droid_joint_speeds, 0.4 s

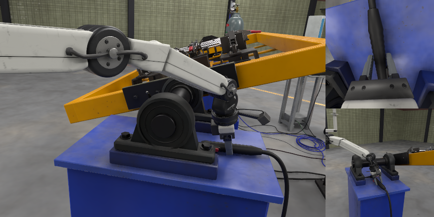R joints -7 86 26 -1 48 -128, 815 88 21, 34 3 -94, -65 -71 -26, 30. Camera 287 -360 343, 52 79 -31, 84 -54 4

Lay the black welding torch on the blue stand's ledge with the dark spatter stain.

[0.00, -0.10, 0.13, -0.02, -0.06, 0.03, 1.00]
